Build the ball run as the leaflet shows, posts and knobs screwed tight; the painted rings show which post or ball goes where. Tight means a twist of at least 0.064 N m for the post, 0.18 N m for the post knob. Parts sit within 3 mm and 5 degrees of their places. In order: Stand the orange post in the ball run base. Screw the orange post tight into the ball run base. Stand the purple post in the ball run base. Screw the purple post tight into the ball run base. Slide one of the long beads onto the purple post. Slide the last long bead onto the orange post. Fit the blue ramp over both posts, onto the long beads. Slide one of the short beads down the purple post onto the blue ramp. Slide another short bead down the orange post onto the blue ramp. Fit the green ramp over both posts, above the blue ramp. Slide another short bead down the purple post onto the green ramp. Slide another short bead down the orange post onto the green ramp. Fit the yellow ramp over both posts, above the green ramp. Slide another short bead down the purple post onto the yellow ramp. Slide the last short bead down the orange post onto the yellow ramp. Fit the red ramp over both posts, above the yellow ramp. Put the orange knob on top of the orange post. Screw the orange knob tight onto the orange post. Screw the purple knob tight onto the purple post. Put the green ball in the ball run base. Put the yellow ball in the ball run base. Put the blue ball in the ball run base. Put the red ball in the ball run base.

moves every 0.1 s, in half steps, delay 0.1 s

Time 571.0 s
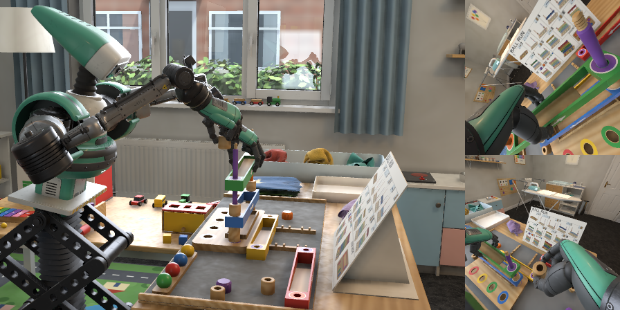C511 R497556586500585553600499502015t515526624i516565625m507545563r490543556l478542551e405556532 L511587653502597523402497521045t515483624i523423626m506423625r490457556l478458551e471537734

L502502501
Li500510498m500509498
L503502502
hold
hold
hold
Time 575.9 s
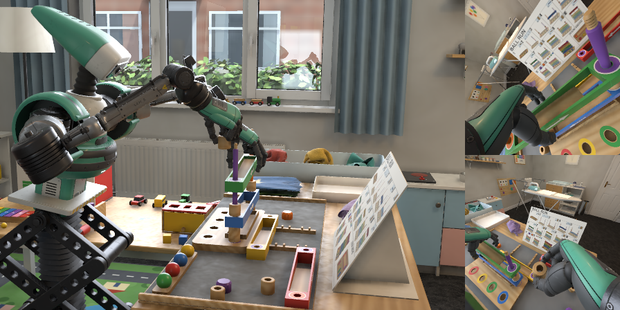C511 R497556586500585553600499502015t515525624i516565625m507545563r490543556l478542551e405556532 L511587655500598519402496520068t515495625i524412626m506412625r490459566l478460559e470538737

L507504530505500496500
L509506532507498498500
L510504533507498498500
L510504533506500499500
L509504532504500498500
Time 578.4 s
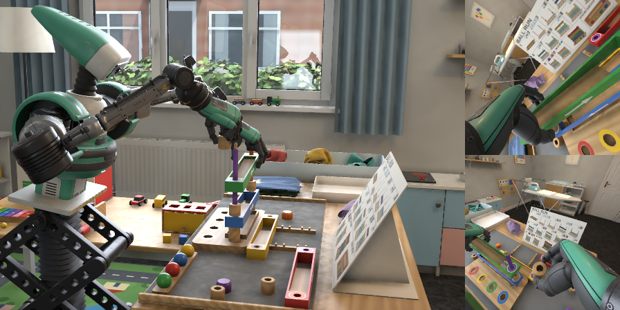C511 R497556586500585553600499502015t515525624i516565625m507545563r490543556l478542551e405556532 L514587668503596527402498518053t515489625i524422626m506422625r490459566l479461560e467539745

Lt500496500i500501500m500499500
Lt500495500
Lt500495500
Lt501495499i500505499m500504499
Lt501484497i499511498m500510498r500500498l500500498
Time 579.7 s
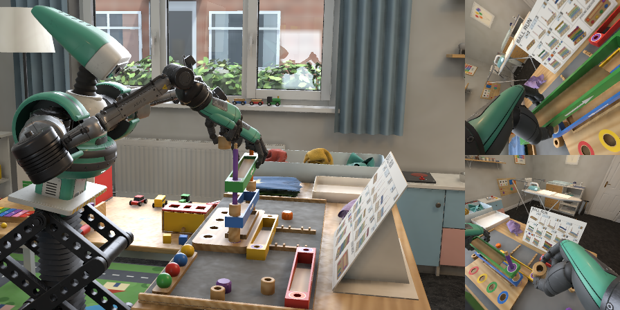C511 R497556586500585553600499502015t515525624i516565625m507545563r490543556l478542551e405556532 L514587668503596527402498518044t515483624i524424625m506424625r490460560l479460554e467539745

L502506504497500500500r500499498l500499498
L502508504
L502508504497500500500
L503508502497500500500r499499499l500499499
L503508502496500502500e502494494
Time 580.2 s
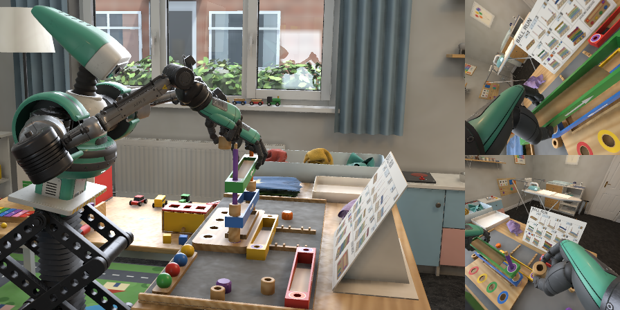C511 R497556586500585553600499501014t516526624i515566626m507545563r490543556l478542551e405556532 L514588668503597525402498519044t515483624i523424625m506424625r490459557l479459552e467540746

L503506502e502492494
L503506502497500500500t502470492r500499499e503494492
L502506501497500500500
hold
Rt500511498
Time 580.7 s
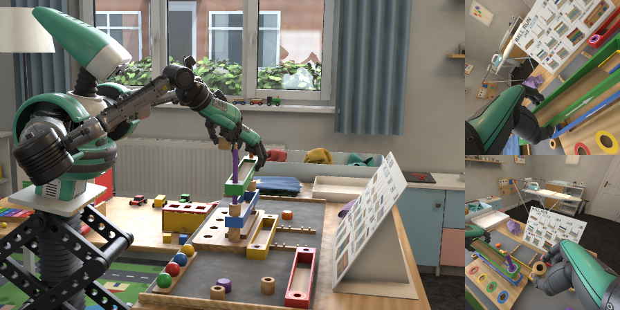C511 R497556586500585553600499501014t516526624i515566626m507545563r490543556l478542551e406556532 L514590668502597523402498519044t515483624i523424625m506424625r490457556l478459551e466540747

L503502502
hold
hold
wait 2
L503504502
L503506502
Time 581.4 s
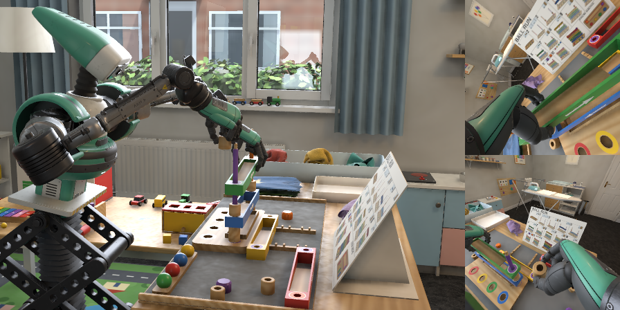C511 R497556586500585553600499502014t515526625i515566626m507545563r490543556l478542551e406556532 L514590668502597523402498519044t515483624i523424625m506424625r490457556l478459551e466540747

L503510502
L503512502
L502514501
L500514503
L500514503
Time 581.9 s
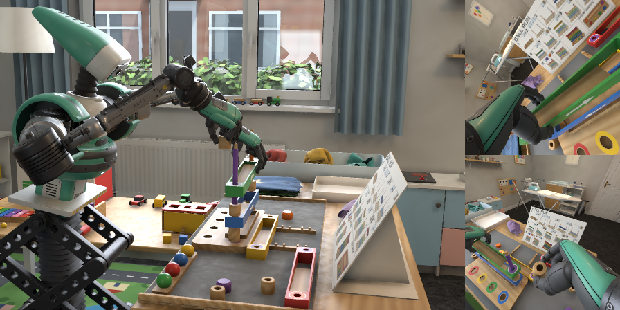C511 R497556586500585553600499502014t515526625i515566626m507545563r490543556l478542551e406556532 L514592668502597523402498519044t515483624i523424625m506424625r490457556l478459551e466541747

L502514501
L502512501
L502512501
L502514501
L502514501
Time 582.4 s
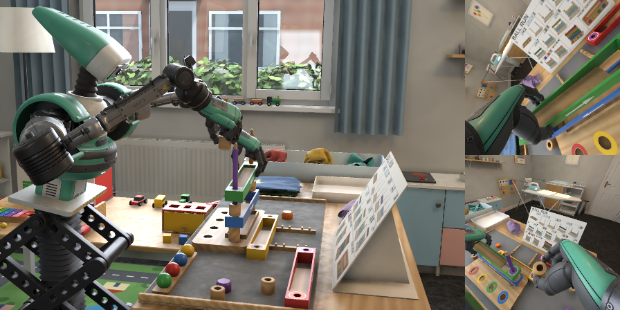C511 R497556586500585553600499502014t515526625i515566626m507545563r490543556l478542551e406556532 L514594668503597523402498519044t515483624i523424625m506424625r490457556l478459551e467542747

L502512501
L503512502
L503514502
L503512502
L503512502
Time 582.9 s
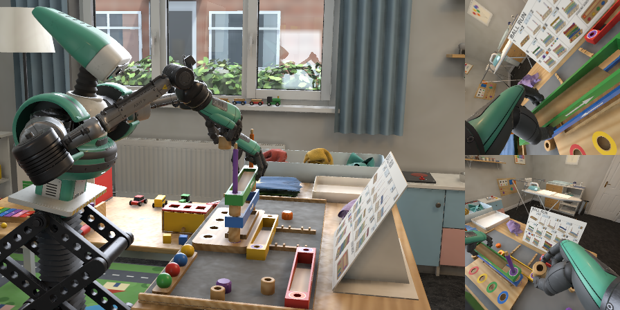C511 R497556586500585553600499502014t515526625i515566626m507545563r490543556l478542551e406556532 L514597668502597523402498519044t515483624i523424625m506424625r490457556l478459551e467543747

L502512501
L502510501
L502506501
hold
hold
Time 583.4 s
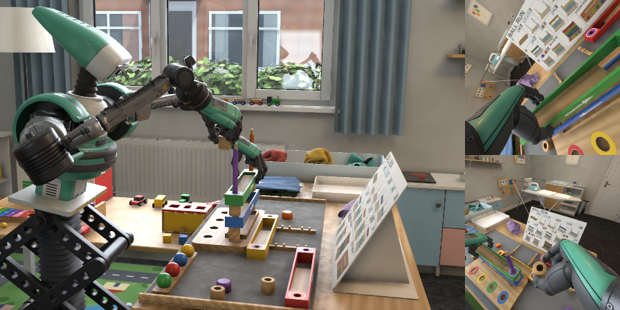C511 R497556586500585553600499502014t515526625i515566626m507545563r490543556l478542551e406556532 L514599668502597523402498519044t515483624i523424625m506424625r490457556l478459551e467544747

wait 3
Rt499511497i502488497 Lt501478495i499512498m500511497
Lt500494499i500503499m500503499
Lt500501500i500499500m500499500
Lt500501500i500498500m500498500
Lt500501500i500498500m500498500
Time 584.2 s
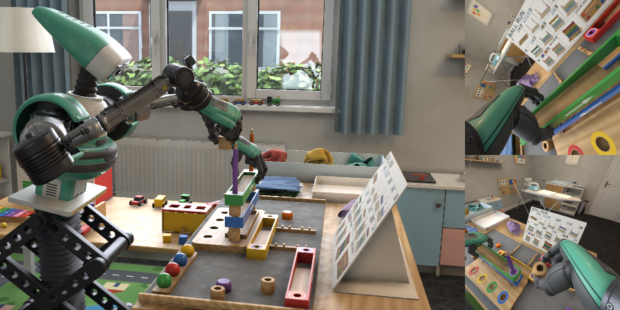C511 R497556586500585553600499502014t514526624i516566626m507545563r490543556l478542551e406556532 L514599668502597523402498519048t515486624i524423625m506423625r490457556l478459551e467544747

Lt500501500i500498500m500498500
Rt502511497 L503504502t500506500i500495500m500495500r500501502l500501501
Lt500510500i500489500m500490500r500501504l500501503
Lt500508500i500492500r500501503l500501503
Lt500504500r500501506l501501505
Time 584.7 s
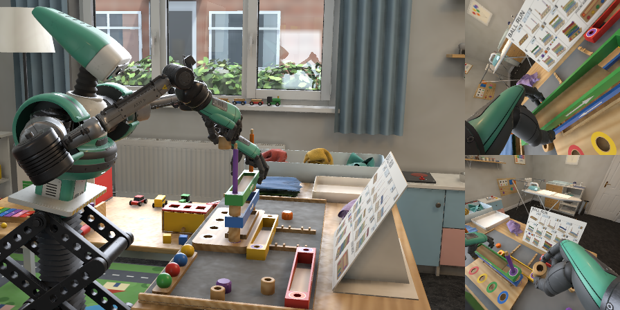C511 R497556586500585553600499502014t514526624i516566626m507545563r490543556l478542551e406556532 L514599668503597523402498519064t515493625i524414625m506414625r490459559l478460553e467544747

Li500499500l500500503
Lr500501505l500500503
Lt500499500r500500502
Lr500500502l500500502
Ll501501502
hold
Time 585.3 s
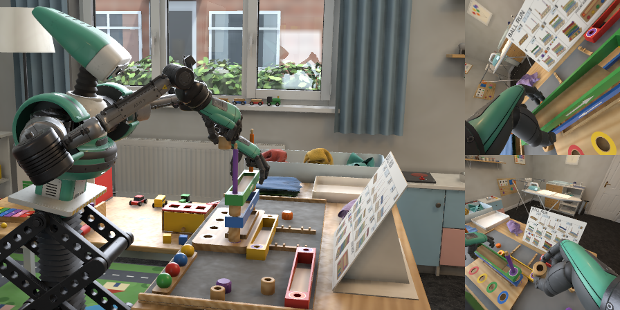C511 R497556586500585553600499502014t514526624i516566626m507545563r490543556l478542551e406556532 L514600668502597523402498519068t515495625i524412625m506412625r490460566l479461559e467544747

hold
L500492500
L500476497
L500454493e502470484
L496438492499500502500
L468444503496502502500
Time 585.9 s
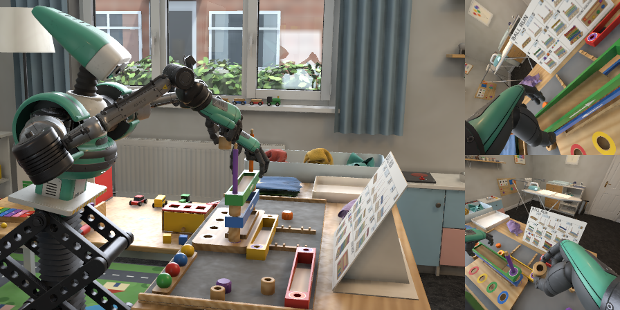C511 R497556586500585553600499502014t514526624i516566626m507545563r490543556l478542551e405556532 L514592667503597523402498519068t515495625i524412625m506412625r490460566l479461559e467542746

L438464516493502502500
Rt502511498 L424472525492502501500
L426476529490502503500e472486537
R504500505 L443488543485504506500
R504500508 L464502558478506509500
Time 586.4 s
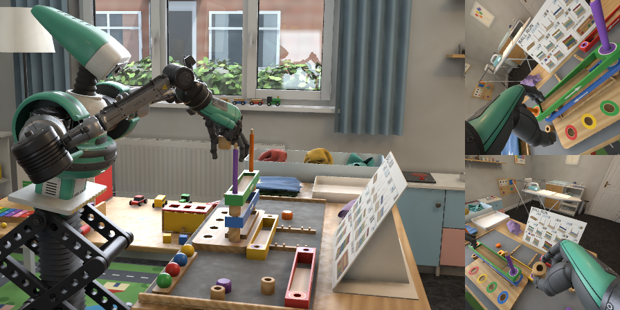C511 R497556586500585553600499501015t515526624i516565626m507545563r490543556l478542551e406556532 L496582673501599514402498522068t515495625i524412625m506412625r490460566l479461559e458539759

R505500516 L484512575472508511500
R506500525 L495520584469508512500
R509500532 L500526587467510510500
R510500533 L502530584467510510500
R513498542 L514538575467510510500
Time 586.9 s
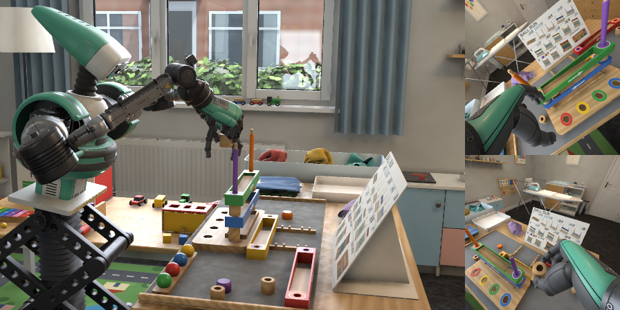C511 R498555591500585553600499502015t515526624i516565626m507545563r490543556l478542551e408556533 L493586690494599489404497529068t515495625i524412625m506412625r490460566l479461559e436549777

R516498549 L530548567467508510500
R517498555 L543558562467508510500
R518498556 L551564558468508509500
R517498555 L553566557470508507500
R516500549 L549566551471508508500
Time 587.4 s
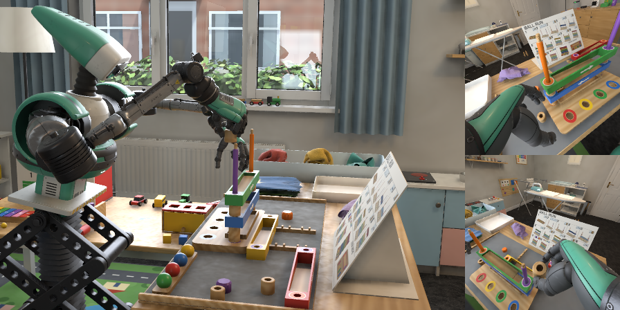C511 R501554604500585553600499502015t515526624i516565626m507545563r490543556l478542551e417556536 L502599705483591462407498538068t515495625i524412625m506411625r490460566l479461559e419554784

R515504544 L546568529480506507500
R515508536e505496504 L544574505490502503500
R513508530 L541574485497500500500
R509506524 L537568478498500499500
R507506518 L524552481
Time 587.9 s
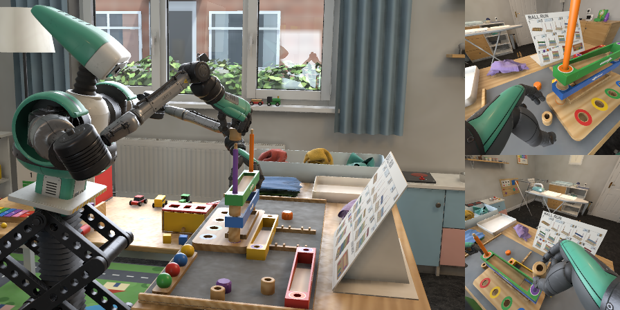C511 R504555613500585553600499502015t515526624i516565626m507545563r490543556l478542551e424555540 L513617708478585452409500541068t515495625i524412625m506411625r490460566l479461559e429556781

R506504512 L516534489
L510518497
R502502504
hold
hold
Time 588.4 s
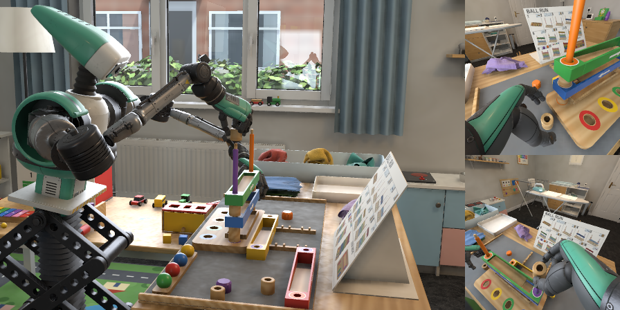C511 R504555615500585553600499502015t515526624i516565626m507545563r490543556l478542551e425556541 L515622706478585452409500541068t515495625i524412625m506412625r490460566l479461559e434558778

hold
Lt500495500i500506500m500506500
R503504502 L502506501t500490500i500511500m500511500
R500508503 L502510501t500497500i500502500m500502500
R500512503 L502514501t501492500i500503500m500503500r500500498l500500498
R502512504 L502514501t500498500i500503500m500504500r500500499l500500501
R502512504 L502514501t500497500m500505500r500500501l500500501
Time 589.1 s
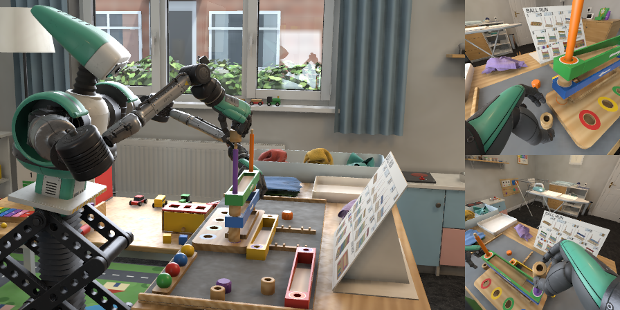C511 R504557615500585553600499501015t515526624i516565626m507545563r490543556l478542551e425556541 L515624705478585452409500541052t515486625i524419625m506419625r490460565l479461559e435558778

R502512504 L502516501t500498500i500502500m500502500r500500501l500500501
R503512502 L500516503t500492499i500503500m500503499r500500499l500500498
R505512504 L502516504t500499500i500501500m500501500r500500499l500500499e503492500
R505512504 L503516502r500500501l500500501
R503514502 L504514501m500499500r500500501l500500501
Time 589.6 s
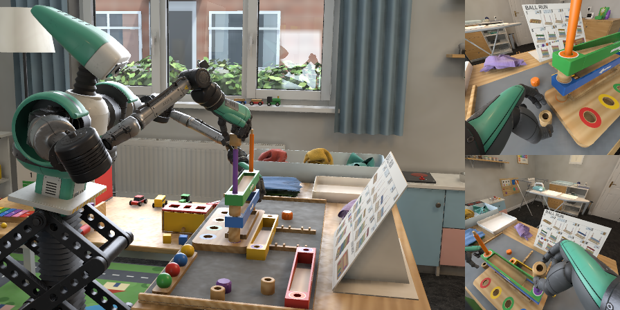C511 R504559616500585553600499501015t515526624i516565626m507545563r490543556l478542551e424557541 L514626705478585452409500541042t515481624i524423625m506424625r490460565l479461559e435558778

R503514502 L502514501
R503512502 L502514501
R503512502 L503516502
R503514502 L504516501
R504514501 L504516501
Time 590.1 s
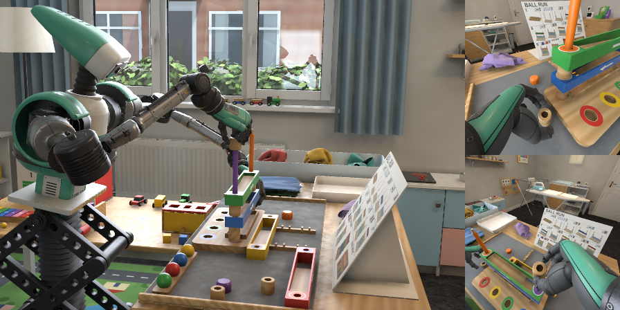C511 R504562616500585553600499502014t515526624i516565626m507545563r490543556l478542551e423559540 L515629705478585452409500541046t515484625i524423625m506423625r490460566l479461560e436559777

R504512501502500501500 L503514502
R502508501 L502512504
R502506501 L502510504
hold
hold
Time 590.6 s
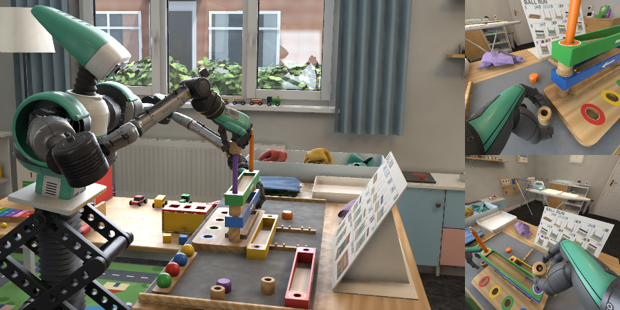C511 R504564615500585553600500501014t515526624i516565626m507545563r490543556l478542551e423559540 L514631705478585452409500541046t515484625i524423625m506423625r490460566l479461560e437559777

L503504502
hold
R502506504 Lt500494500i500505500m500505500
R502512504
R503524502 Li500505500m500505500
R503536502 Lt500495500i500505500m500504500
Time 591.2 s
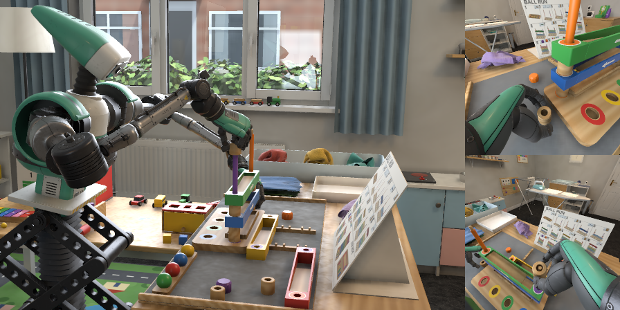C511 R504566616500585553600500501014t515526624i516565626m507545563r490543556l478542551e422560540 L514631704478585452409500541036t515479625i524428625m506427625r490460566l479461560e437559777

R503544502 Lt500495500i500505500m500504500
R503548502 Lt500495500i500505500m500504500
R503548502 Lt500495500i500505500m500505500
R502548504499500502500e474506488 Lt500499500i500501500m500501500
R503548502e474504488 Lt500494498i500502499m500501499r500500499l500500499
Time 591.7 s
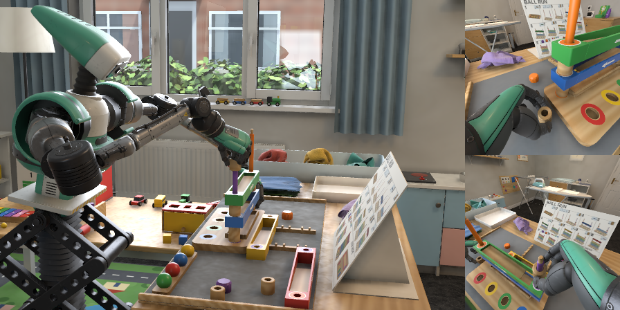C511 R504577616499585553600500502014t515526624i516565626m507545563r490543556l478542551e420564539 L515631704478585452409500541027t515474625i524433626m506432625r490460566l479461560e437559777

R502550501 Lt501489497i499504498m500503498r500500497l501500497
R502550501 Lt501487496i499506498m500505498
R503544502 Lr500500497l501499497
R504536505 Lt501490498r500500497l501500497
R502526504 Lt501490498i499507499r500500497l500500498
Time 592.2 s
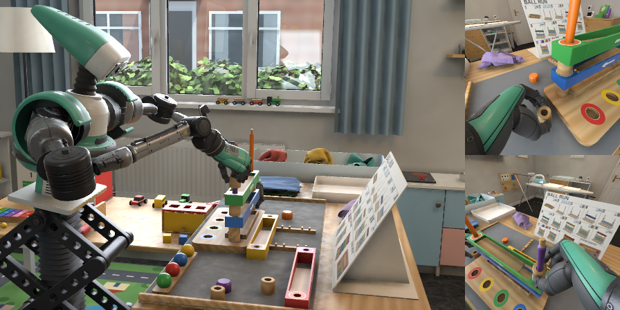C511 R504590616499585553600500502014t515526624i516565626m507545563r490543556l478542551e417567538 L514631704478585452409500541025t515472624i524433625m506432625r490460562l479460556e437559777

R503514502 Lr500500497l500500498
R502508501
Lr500499497l500499498
hold
R502502504
Li499506498r500499499l500499499
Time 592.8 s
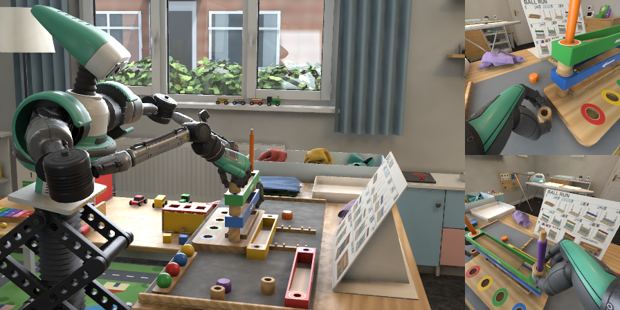C511 R504591616499585553600500502014t515526624i516566626m507545563r490543556l478542551e417567538 L514631704478585452409500541025t515473624i524433626m506433625r490459558l479460552e437559777

hold
R503502502
Lr499499499l500499499
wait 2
L503506502
hold
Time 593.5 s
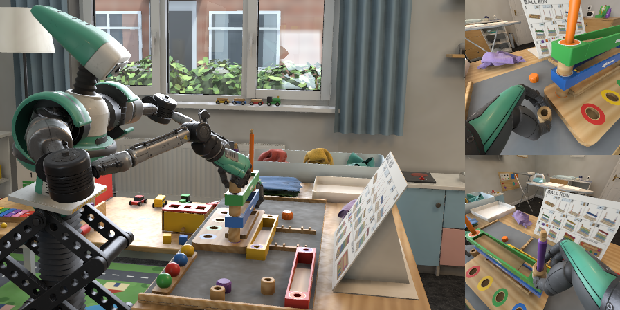C511 R504591616499585553600500502014t515526624i516565626m507545563r490543556l478542551e417567538 L514631704478585452409500541025t515473624i524433625m506433625r490458556l478458551e437559777

hold
Rt502509498i501492498
Rt500503499i500497499
Rt500499500i500501500
Rt500499500i500501500
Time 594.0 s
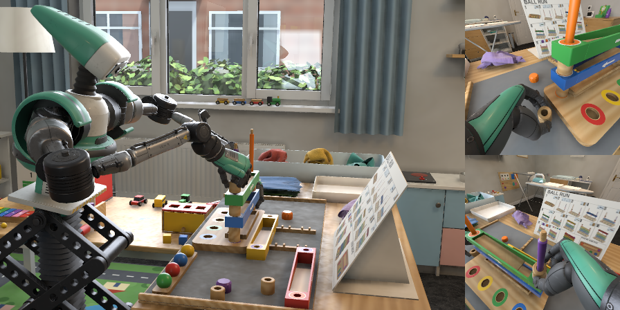C511 R504591616499585553600500502016t515525624i515566626m507545563r490543556l478542551e417567538 L514632704478585452409500541025t515473624i524433625m506433624r490458556l478458551e437559777

Rt500498500i500501500
Rt500498500i500502500
Rt500495500i500506500m500499502r500499501l500499501
Rt500492500i500509500m500499505r500499502
Rt500494500m500498507r500498506l500499504
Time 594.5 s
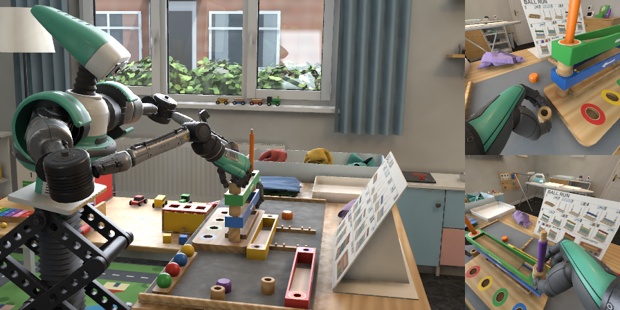C511 R504591616499585553600500502022t515521624i515572626m507544564r490543556l478541551e417567538 L514632704478585452409500541025t515473624i524433625m506433624r490458556l478458551e437559777

Rm500499507r500499504l501497505
Rm499500506r500499507l501498506
hold
Rr500499503l500501503
Rm500500501r500500502l500500501
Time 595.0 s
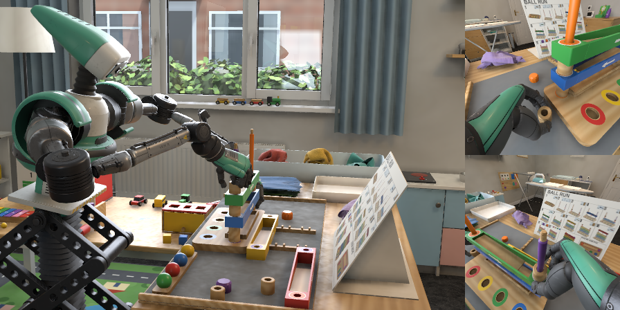C511 R504591616499585553600500502029t515516624i515577626m506543573r490541564l479539558e417567538 L514632704478585452409500541025t515473624i524433625m506433624r490458556l478458551e437559777

Rr500500501l500500501
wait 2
R503502500 L504494505
R502500497 L504478505
R503500492 L506452509
R502498487 L505432514
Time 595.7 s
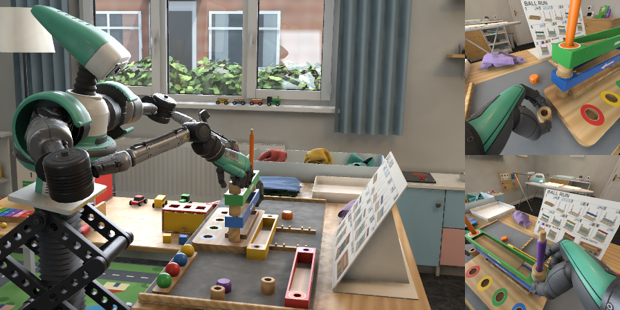C511 R504591615499585553600500502029t515516624i515577626m506543574r490540566l479539559e416567538 L515629705479585452409500541025t515473624i524434625m506433624r490458556l478458551e436559777

R503498480 L504420511
R504498475 L505418506
R503496470 L506414502
R504496465 L506414502502500501500
R510504463498504499500 L503412502
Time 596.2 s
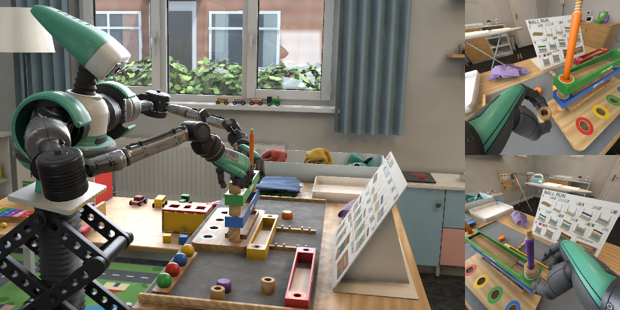C511 R504590609499585553600500502029t515516624i515577626m506543574r490540566l479539559e413566536 L515608706479585452409501541025t515473624i524434625m506433624r490458556l478458551e431555780

R515514464498508499500 L505412504
R518520466499508502500 L508412503500502500500
R518520469499508502500 L507412500
R516518475497508500500 L508412496
R512516477498508499500 L507414490501500498500
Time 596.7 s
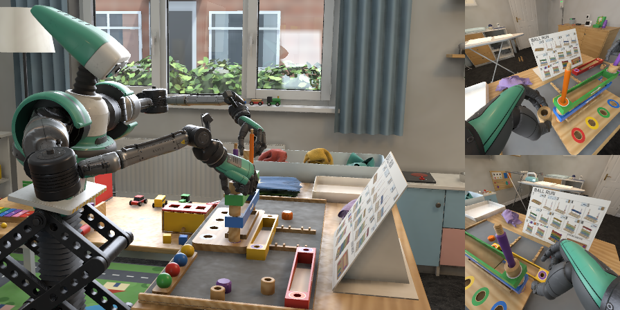C511 R507592599502585552600500496029t515516624i515577626m506543574r490540566l479539559e410566535 L516584706479585453409500541025t515473624i524434625m506433624r490458556l478458551e431552780

R510512483e477496490 L510418477e524472488
R510510487500504500500e483492492 L510422463
R509508492 L512424454
R506504495499502502500 L510430450
L505454446501500498500
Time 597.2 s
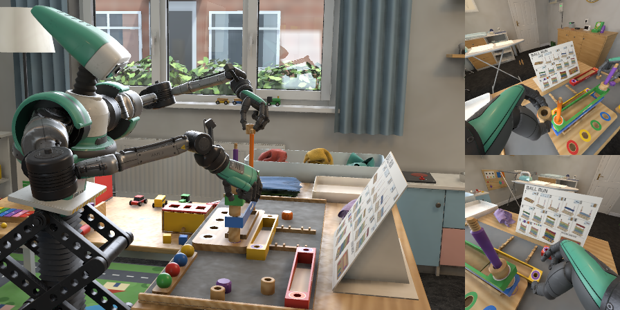C511 R509595594505586552600500491029t515516624i515577626m506543574r490540566l479539559e409566534 L518559697480586453409501541025t515473624i524434625m506433624r490458556l478458551e440544775

L500484443
R503504502 L500504453500500500500
L501508468
L504508485
Lt502489497m500503499r500499499
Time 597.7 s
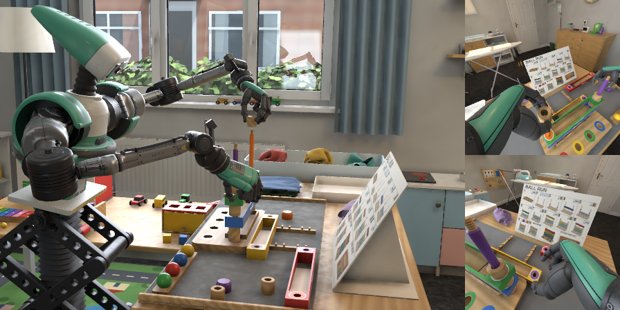C511 R509595594504586551600500491029t515516624i515577626m506543574r490540566l479539559e409566534 L517556685480586454409501541025t515473624i524434625m506433624r490458556l478458551e444542772

hold
hold
Rt500499500i500502500m500500501
Rt500493501i501509501m500501512
Rt500483501i504515501m499510532
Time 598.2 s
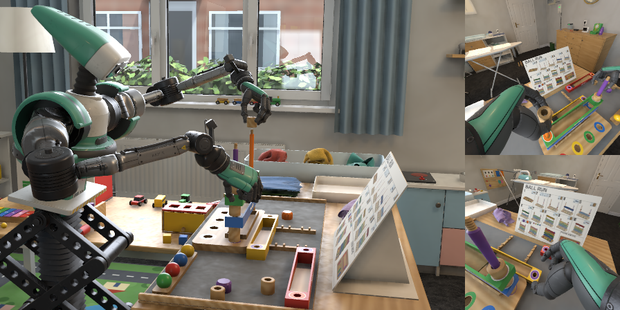C511 R509595594504586551600500491030t515516624i515579626m506543575r490540566l479539559e409566534 L517556685480586454409501541025t515472624i524433625m506433625r490457556l478458551e444542772

Rt500477499i505522499m499538546
Rt500480498i506519498m501559536
Rt500488498i505512498m501543518
Rm501525501
Rm500511499
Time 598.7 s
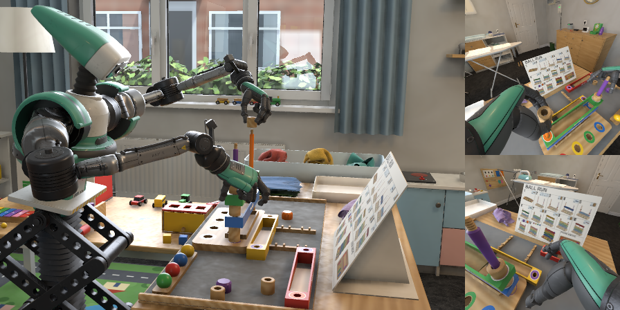C511 R509595594504586551600500491096t515489623i522605625m506596626r490540566l479539559e409566534 L517556685480586454409501541025t515472624i524433625m506433625r490457556l478458551e444542772

hold
hold
hold
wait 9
R506508502500502500500t500507501i500494501m500497500
R510518503t500513501i500488501m500491500
